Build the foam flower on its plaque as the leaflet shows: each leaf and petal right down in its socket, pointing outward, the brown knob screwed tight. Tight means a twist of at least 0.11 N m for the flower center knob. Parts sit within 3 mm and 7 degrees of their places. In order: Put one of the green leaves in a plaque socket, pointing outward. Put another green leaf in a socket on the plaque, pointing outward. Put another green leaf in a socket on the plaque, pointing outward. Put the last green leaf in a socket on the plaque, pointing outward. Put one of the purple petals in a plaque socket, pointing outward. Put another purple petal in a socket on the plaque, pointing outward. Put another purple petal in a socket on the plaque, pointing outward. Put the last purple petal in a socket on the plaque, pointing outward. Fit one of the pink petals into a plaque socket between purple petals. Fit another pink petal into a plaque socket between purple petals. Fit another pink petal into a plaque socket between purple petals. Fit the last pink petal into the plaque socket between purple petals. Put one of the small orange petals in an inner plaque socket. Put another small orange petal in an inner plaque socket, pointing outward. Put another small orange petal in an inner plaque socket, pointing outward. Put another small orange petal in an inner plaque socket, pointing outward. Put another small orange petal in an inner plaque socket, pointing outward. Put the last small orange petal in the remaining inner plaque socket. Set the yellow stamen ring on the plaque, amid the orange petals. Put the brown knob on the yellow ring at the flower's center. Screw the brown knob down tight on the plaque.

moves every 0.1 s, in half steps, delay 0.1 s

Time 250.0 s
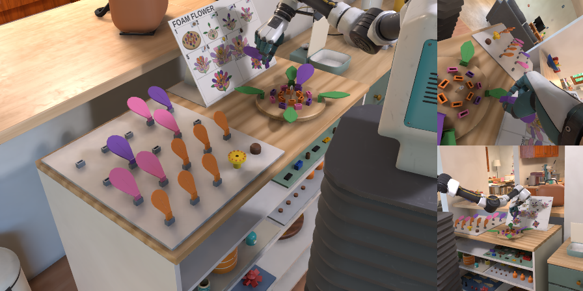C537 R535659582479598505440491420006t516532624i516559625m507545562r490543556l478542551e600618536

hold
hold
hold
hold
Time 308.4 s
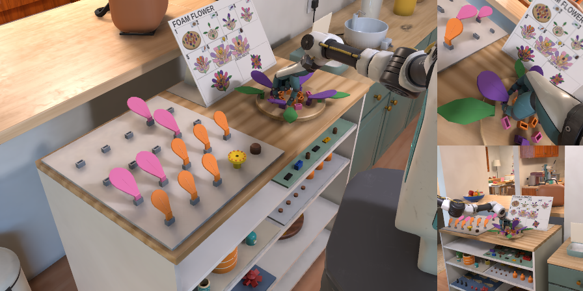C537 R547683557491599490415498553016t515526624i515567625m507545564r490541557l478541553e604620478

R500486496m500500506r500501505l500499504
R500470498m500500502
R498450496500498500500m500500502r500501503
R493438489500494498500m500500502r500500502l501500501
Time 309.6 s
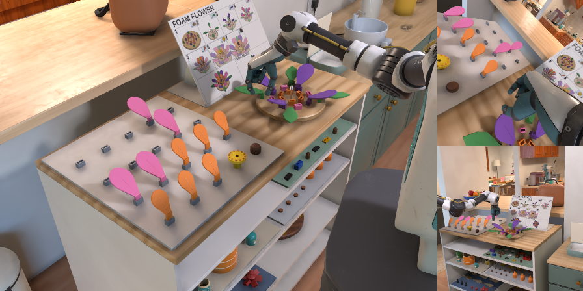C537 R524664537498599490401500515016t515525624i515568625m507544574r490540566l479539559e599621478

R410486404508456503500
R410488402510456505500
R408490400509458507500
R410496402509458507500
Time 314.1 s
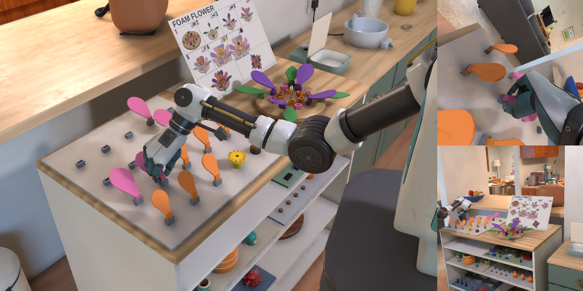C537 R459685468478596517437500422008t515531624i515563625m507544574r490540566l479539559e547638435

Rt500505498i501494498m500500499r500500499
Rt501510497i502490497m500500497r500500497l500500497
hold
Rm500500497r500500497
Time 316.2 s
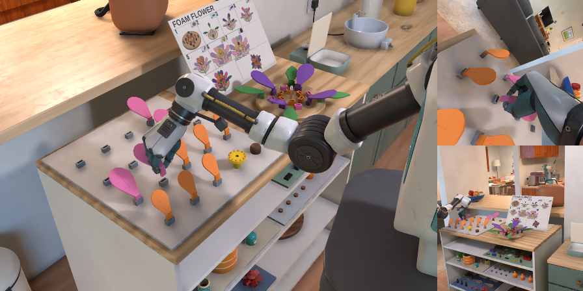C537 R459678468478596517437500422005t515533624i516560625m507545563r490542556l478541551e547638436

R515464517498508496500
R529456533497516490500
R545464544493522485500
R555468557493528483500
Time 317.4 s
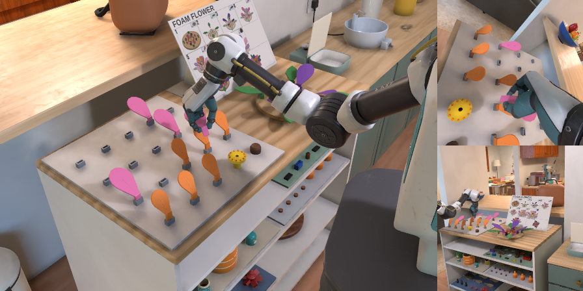C537 R487666497512599510408515463005t515533624i516560625m507545563r490542556l478541551e561635455

R563486561501538488500
R563486559501538488500
R563490559501538488500
R561492561503540490500
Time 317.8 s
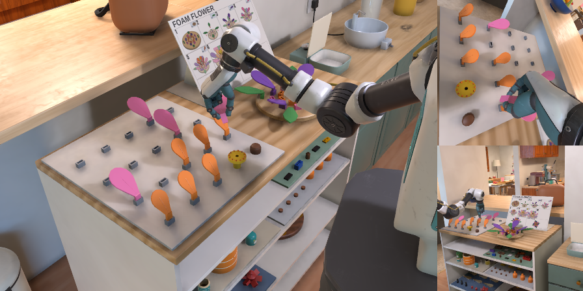C537 R500665510523597505403523488005t515533624i516560625m507545563r490542556l478541551e568633462

R561492561503540492500
R563490559505540492500t502507498i501495499
R563488557505538492500
R564488555507538493500
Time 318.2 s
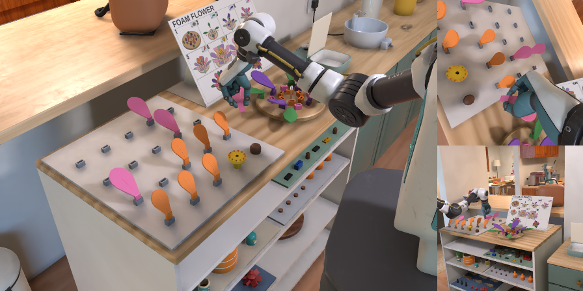C537 R513664523529596499405529515005t515533624i516560625m507545563r490542556l478541551e575630467

R564488555506538495500i501493498
R566490556506538495500
R566490556508538497500
R567490558508540497500
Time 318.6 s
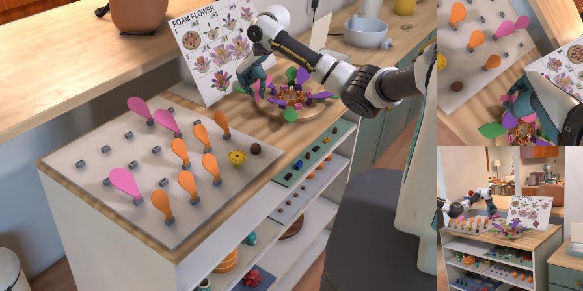C537 R524662533532595495413532537005t516533624i516561625m507545563r490542556l478541551e583627472

R565492558510538499500
R569492558510538499500
R570494556512538499500
R570494556512538499500
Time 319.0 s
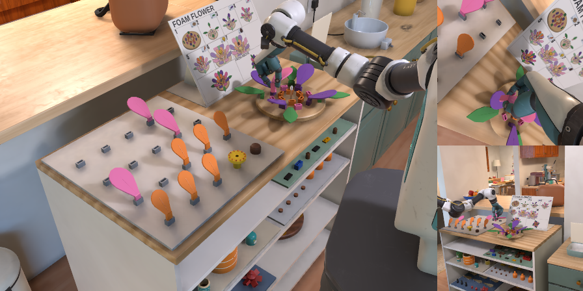C537 R539661547531594491429530563005t516533624i516560625m507545563r490542556l478541551e591624476

R570494554514538501500
R572494556514538503500
R573498560516538503500
R575504562518536503500t500507499
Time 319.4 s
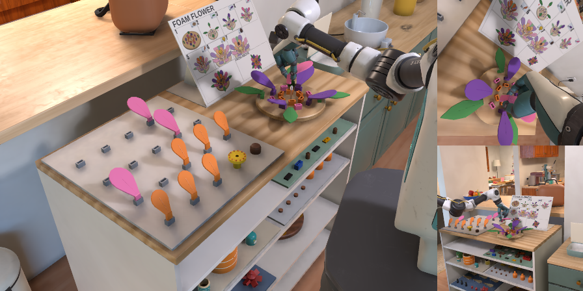C537 R553661559528596491448523582005t516533624i516560625m507545563r490542556l478541551e598620478

R575512560518534505500t500509498i501491497
R574524554517530507500t500510497i502489496
R563536543515526507500t501512496i502487496
R542550524510516503500t501514495i502486495l500501500
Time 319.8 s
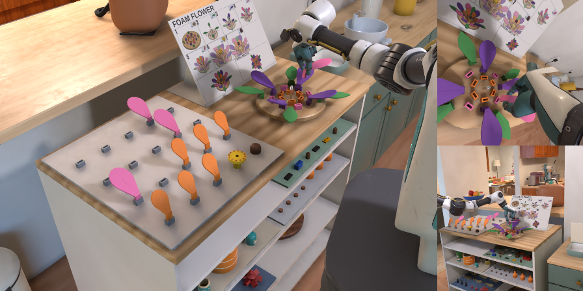C537 R565663571523597494467513593004t516533624i516560625m507545563r490542556l478541551e602618479

R516556505t501516494i502484494
R500548496502500500500t501516494
R498536496502500500500t501510497i502489496r500501499
R500516496t500505499i501493498
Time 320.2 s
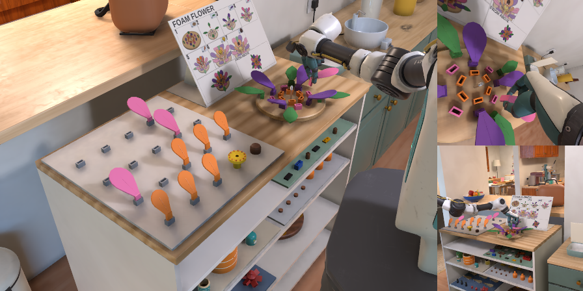C537 R572675576521598497475508597003t516534624i516560625m507545563r490542556l478542551e599620478

hold
hold
Rt501507498
hold
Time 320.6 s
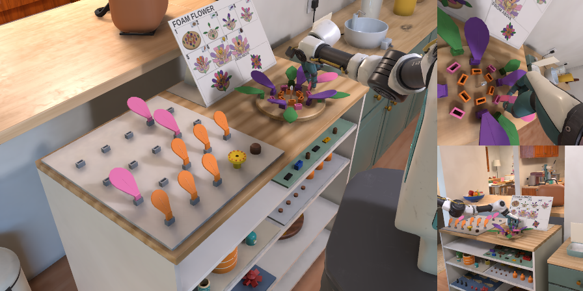C537 R572677576521598498476507597005t515533624i516560625m507545563r490543556l478542551e598621477

hold
hold
hold
R500494494
hold
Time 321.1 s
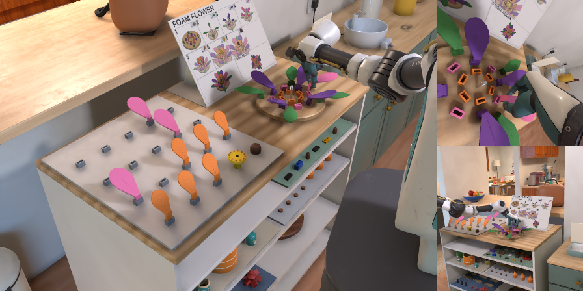C537 R572677576521598498476507597005t515533624i516560625m507545563r490543556l478542551e598621477

R500494494
hold
hold
hold
R499500492503498492500
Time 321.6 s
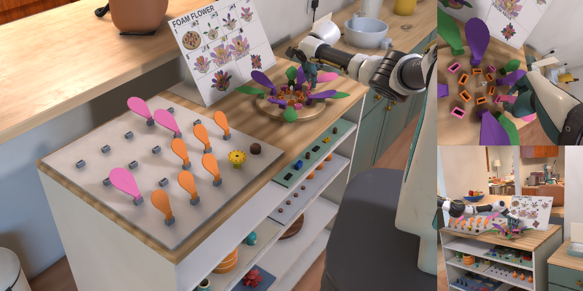C537 R572677575521598498476507597005t515533624i516560625m507545563r490543556l478542551e599621477

R497504488505496486500
R497506488505496488500
R500502494
hold
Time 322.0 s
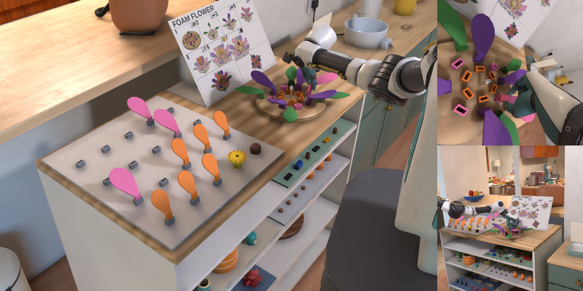C537 R572679574527596501474506596005t516533624i516560625m507545563r490543556l478542551e598623476

R500500496
R500500494504500496500
R499500494509500493500
R497498494513502487500
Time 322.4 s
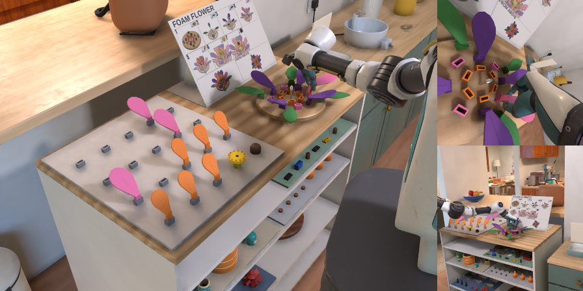C537 R572679574529596503474505596005t516533624i516560625m507545563r490543556l478542551e597624476

R493498491516502481500
R491502489516502479500
R491502489516500481500t501508498
R495502492511500487500t501510497i502490497
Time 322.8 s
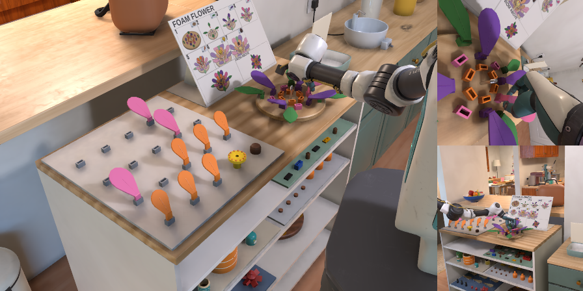C537 R571680574538592511475499597005t516533624i516560625m507545563r490543556l478542551e595628473

Rt501511496i502488496
Rt501509497i502490497
Rt500506498i501492497
Ri501493498
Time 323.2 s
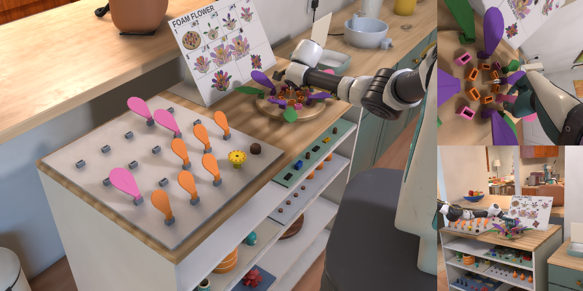C537 R571680574544589515475496597004t516534624i516560625m507545563r490543556l478542551e594630471

hold
hold
R504500496497500508500i501492498
R506504499495498516500
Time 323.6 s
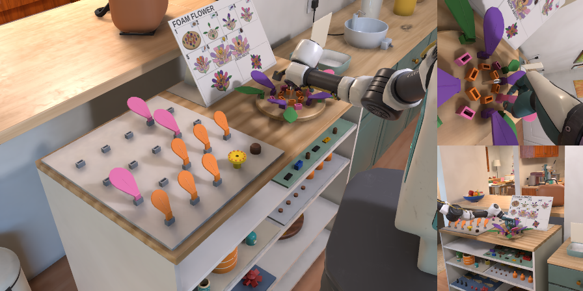C537 R571680574544589515475496597004t516534624i516561625m507545563r490543556l478542551e594630471

R506506499497498514500
R502508496
R500506496
R500504496
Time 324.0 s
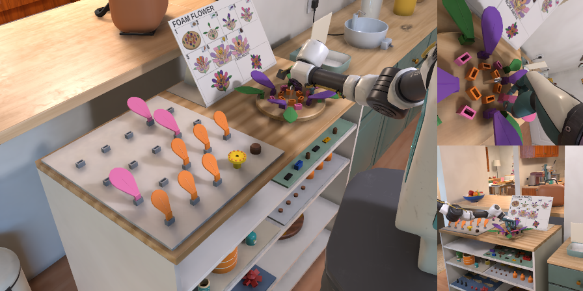C537 R571683574536592514475496597004t516534623i516561625m507545563r490543556l478542551e597629472

hold
Ri502491497
Rt501508498i502489497
Rt501510497i502487496
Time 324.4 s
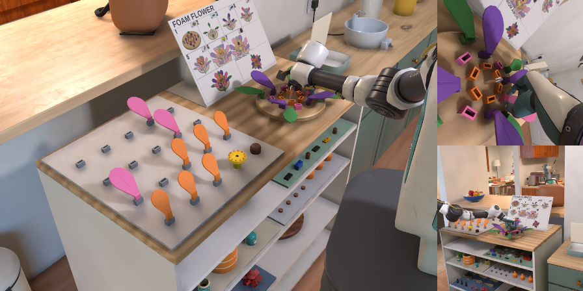C537 R571683574536592514474496597004t515534624i516560625m507545563r490543556l478542551e596629472

Rt501512496i502486495
Rt501514495i502484494
Rt502516495i503483494
Rt501508498i502491497
Rt500499500i500501500
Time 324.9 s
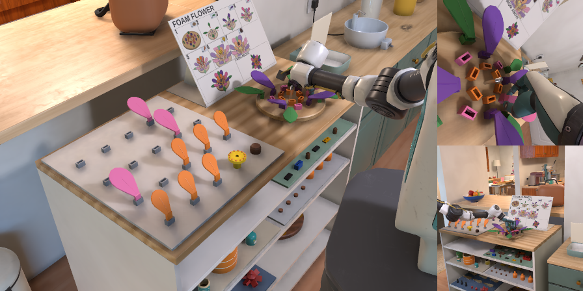C537 R571683574536592514474496597003t515534623i516560625m507545563r490543556l478542551e596629472

Rt500497500i500502500
Rt500496500i499504500
Rt500494500i500506500m500500502r500499502l500499501
Rt500494500i500507500m500500504r500496503l501498505
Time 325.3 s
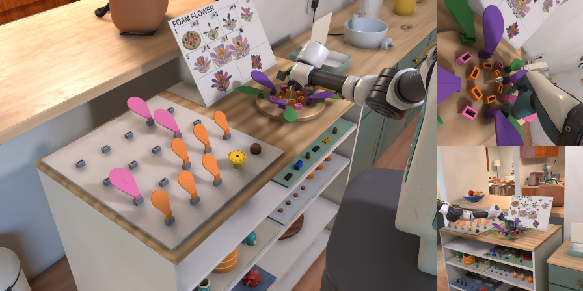C537 R571683574536592514475496597008t515531624i516563625m507545563r490543556l478542551e596629472

Rt500496501i500506500m499499504r500499505l500499503
Ri500502500m499498508r500499503l501498505
R498484496i500499500m499499507r500501505l500499504
R493470493m500500502r500499505
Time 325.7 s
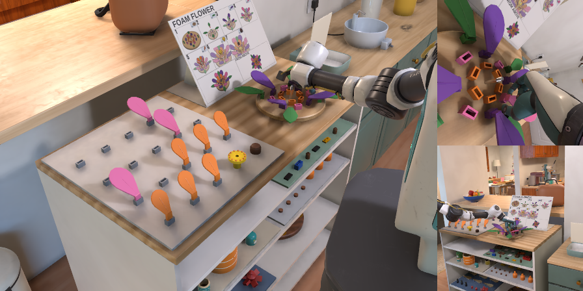C537 R571684574536592513475496597016t515526624i515570625m506544568r490541560l478540555e596630472

R485452491m500500502r500499505l500500502
R477438488500502500500m500500502r500500502
R462432477500508502500r500500501l501500501
R443430463498514506500
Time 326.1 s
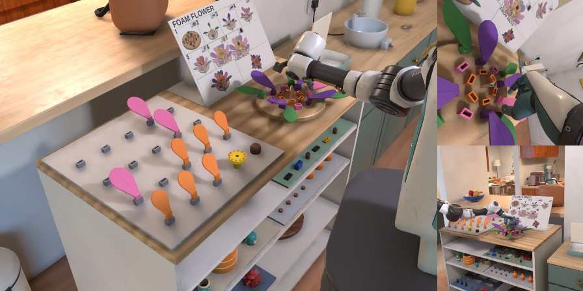C537 R568674572536592513475496597015t515526625i516569625m506543573r490540566l478539559e598628472

R426438450497524510500
R415452439497532512500
R406466428497538514500
R402474422497542516500
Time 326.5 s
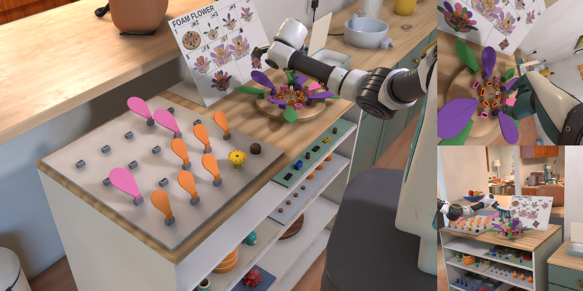C537 R553664562532595506493496600015t515526625i516569625m506543574r490540566l479539559e591629471

R402480418497544516500
R406486418497544514500
R407490416499542512500
R407492412499540510500
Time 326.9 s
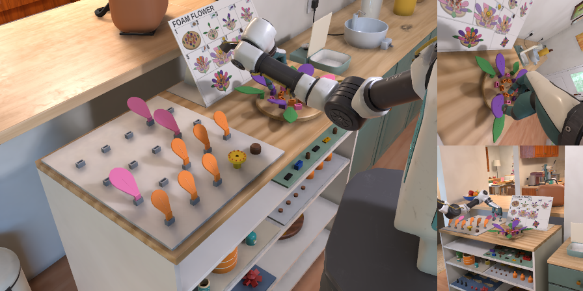C537 R533661546521598496523499597015t515526625i516569625m506543574r490540566l479539559e572632465

R411492412501538508500
R415492417503534508500
R422494421503530506500
R434494430504524504500
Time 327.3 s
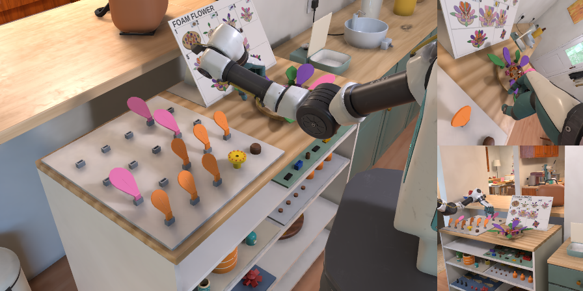C537 R515660529514599494547499588015t515526625i516569625m506543574r490540566l479539559e554630455

R445494441504520504500
R454494452504514504500
R469494465504510502500
hold
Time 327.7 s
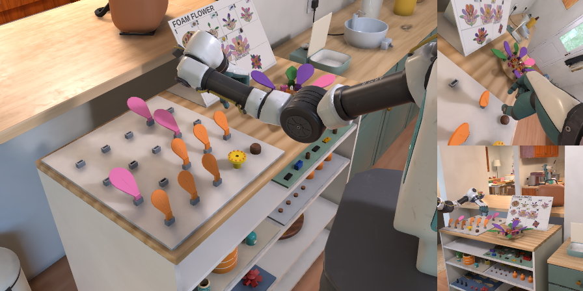C537 R504660518510599495558498582015t515526625i516569625m506543574r490540566l479539559e544628448

hold
R502496498
hold
hold
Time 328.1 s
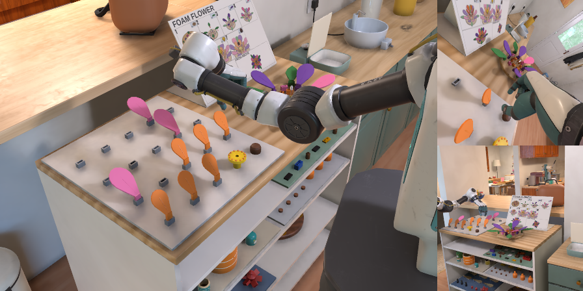C537 R503660517510599495559498581015t515526625i516569625m506543574r490540566l479539559e543627447

hold
R500498498
hold
hold
R502496498
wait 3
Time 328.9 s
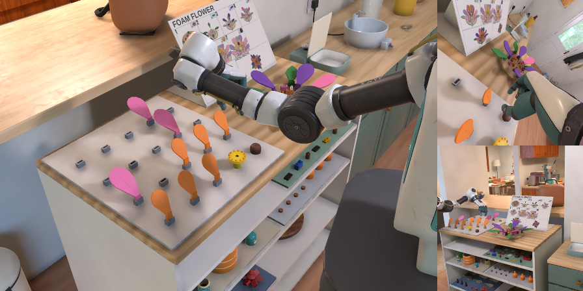C537 R503660517510599495559498581015t515526625i516569625m506543574r490540566l479539559e543627447

B506498500
B515496500
B525493499
B532491499
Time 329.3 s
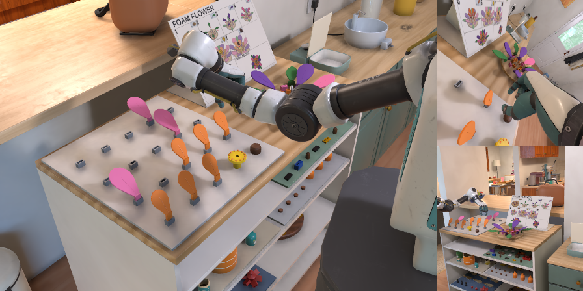C537 R500659519510599495559498581015t515526625i516569625m506543574r490540566l479539559e540627449

B537490499
B539489499
B537490499
B531492500
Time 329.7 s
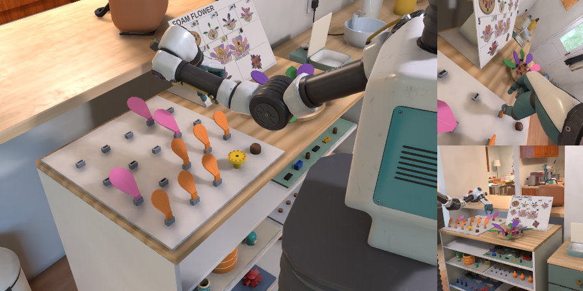C537 R487660531510599495559498581015t515526625i516569625m506543574r490540566l479539559e529627459

B524494500
B513496500
hold
hold
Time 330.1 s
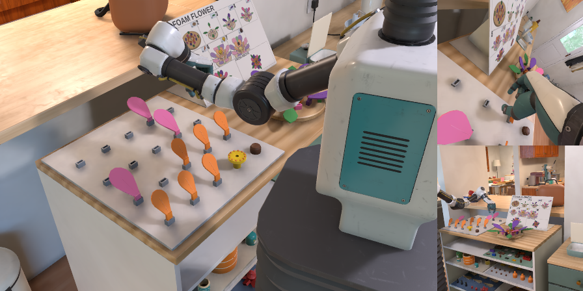C537 R480660537511599495559498581015t515526625i516569625m506543574r490540566l479539559e521628465

hold
hold
hold
hold
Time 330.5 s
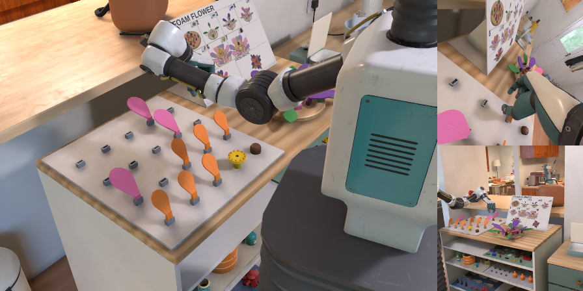C537 R481660536510599495559498581015t515526625i516569625m506543574r490540566l479539559e521627466

hold
hold
hold
hold
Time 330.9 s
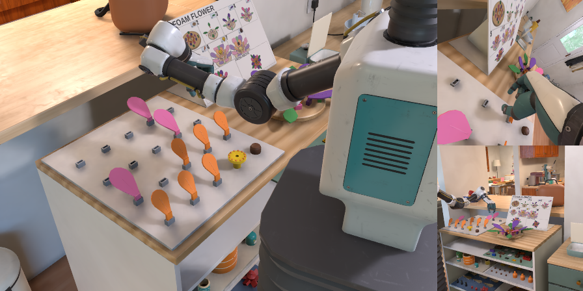C537 R481660536510599495559498581015t515526625i516569625m506543574r490540566l479539559e521627466

hold
R489492485502502502500
R476486472503502506500
R461484457505502508500
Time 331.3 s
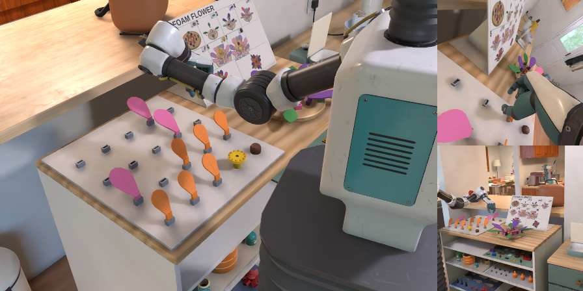C537 R479660535509599496560498580015t515526625i516569625m506543574r490540566l479539559e520627465

R454488450505504510500
R448504444505506510500
R450524446505506510500
R463548459
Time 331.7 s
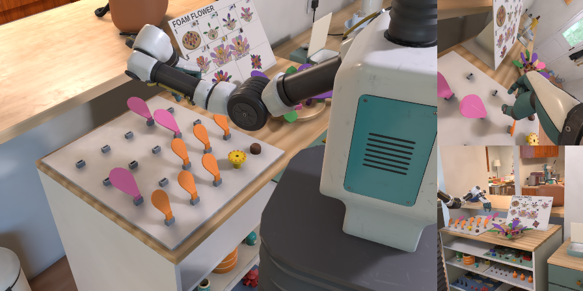C537 R470659525502600499562499578015t515526625i516569625m506543574r490540566l479539559e516627459

R478562474
R491562487
R497552492
R500540496
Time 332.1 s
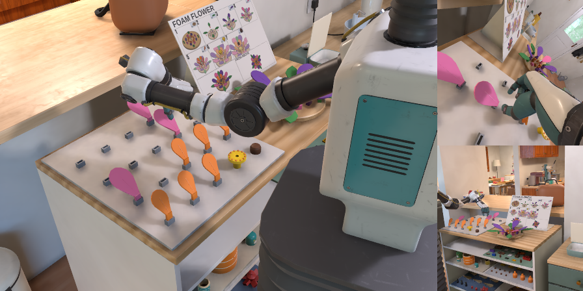C537 R465672521501600500563500578015t515526625i516569625m506543574r490540566l479539559e515628454

R500528498
R500512500
hold
hold
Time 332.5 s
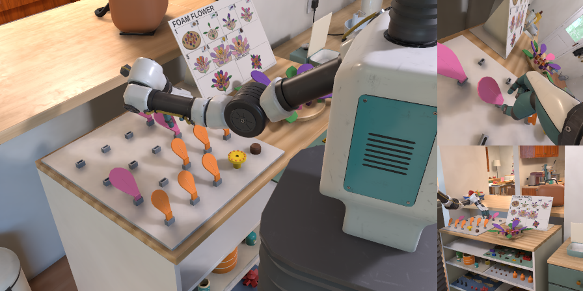C537 R465677521501600500563500578015t515526625i516569625m506543574r490540566l479539559e515628454

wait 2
R502506496502502502500
R500516496
R500524496
R500524498
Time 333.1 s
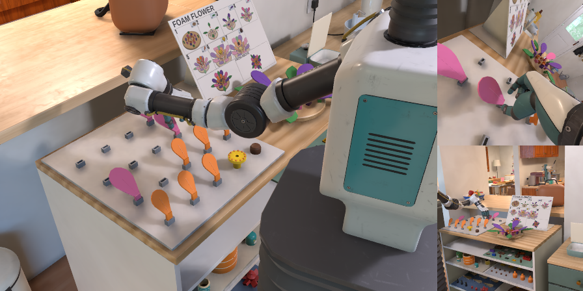C537 R465678521500600500563500577015t515526625i516569625m506543574r490540566l479539559e515628454

R500522498
R502518498
R502510498
R502504496
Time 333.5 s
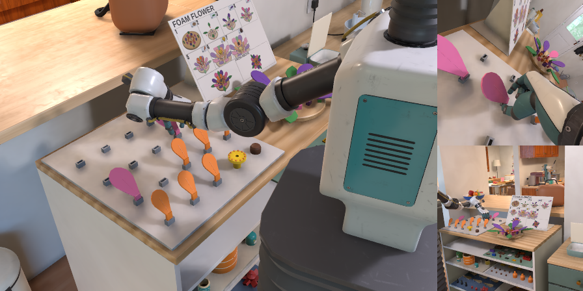C537 R465684521500600500563500577015t515526625i516569625m506543574r490540566l479539559e514628454

hold
hold
Rt500506500i500496500
R502496498
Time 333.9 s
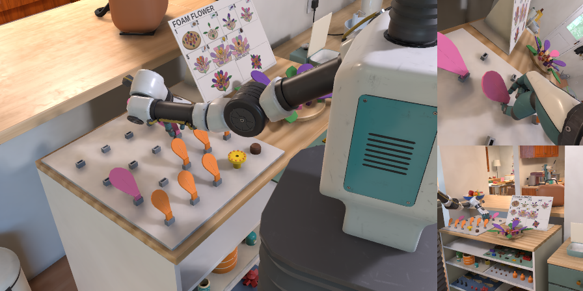C537 R465685521500600500564500577015t515526625i516569625m506543574r490540566l479539559e514628454

Rt500506500i500496500
Rt500505500i500496500
Rt500500499i500496500
Rt500499499i500495500
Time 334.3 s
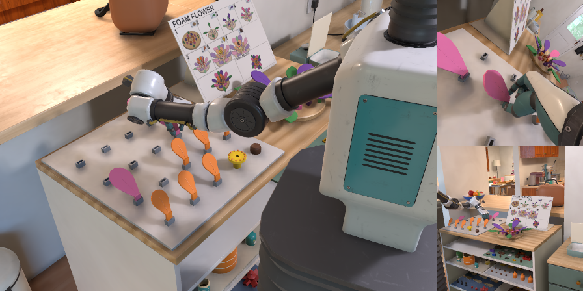C537 R465685521500600500563500577007t515532625i516563625m506543574r490540566l479539559e514628454

Ri500495500
Rt500503499i500498499
Rt501509498i501495498m500500499r500500498l500500499
Rt501511498i501494498m500500497r500500497l500500497
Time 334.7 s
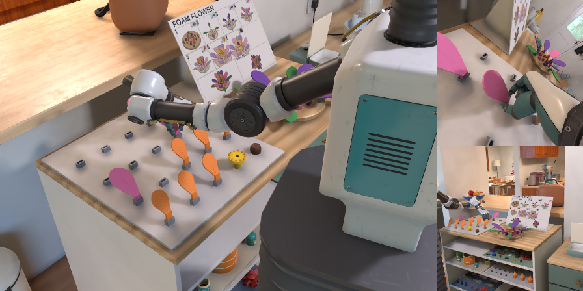C537 R465685521500600500564500577006t515531624i516560625m506543574r490540566l479539559e514628454

Rt501509498
Ri501493498m500500497r500500497l501500497
Rm500500497r500500497
Rm500500497l501501498
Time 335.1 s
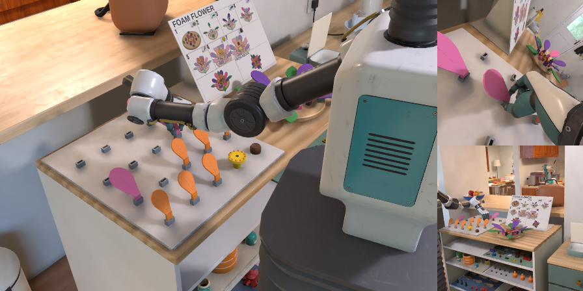C537 R465685521500600500563500577004t515533624i516560625m506544571r490540562l479539556e514628454

Rm500500497r500500497l500500498
hold
Rm500500497r500501497l500500498
hold
Rm500500497l500501498
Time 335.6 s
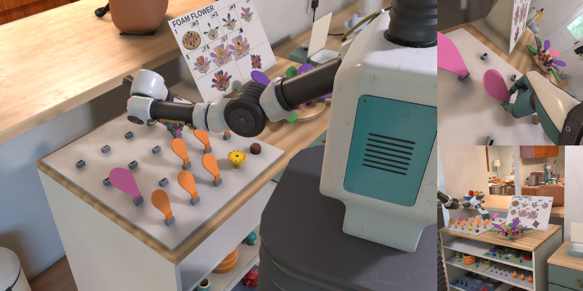C537 R465685521500600500564500577004t515533624i516560625m506544567r491540559l479540553e514628454

Rr499501499
hold
Rm500501499r499501499l500501499
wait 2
R502492500
R502488498
R500484498r500501499
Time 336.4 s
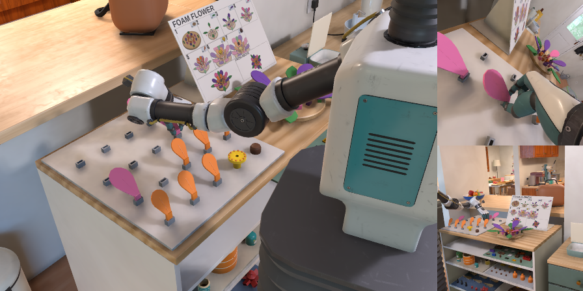C537 R465685521500600500564500577005t515533624i516560625m506545563r490542556l478542551e514628454

R500482498t501510497i501490497m500500499
R500478498
R500474498t501511497r500501500
R502474496t500508498i501493498
